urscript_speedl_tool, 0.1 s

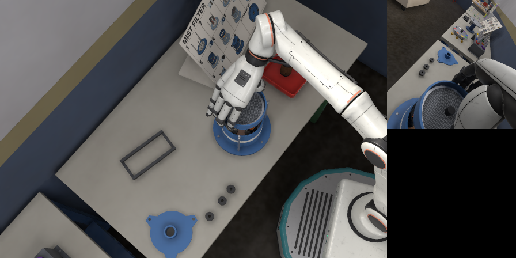R 43 1219 471, 0 100 0, -65 0 -76, 136, tips 26 -22 173, 30 137 177, 5 138 176, -19 130 172, -40 156 140. Camera 2308, -9 95 31, 100 9 0

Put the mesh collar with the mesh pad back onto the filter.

speedl(in_tool([-0.002, 0.003, 0.011, 0.00, 0.00, 0.00]), a=5)
rq_move(25)
set_thumb([0.000, 0.000, 0.000])
set_index([0.000, 0.000, 0.000])
set_middle([0.000, 0.000, 0.000])
set_ring([0.000, 0.000, 0.000])
set_little([0.000, 0.000, 0.000])
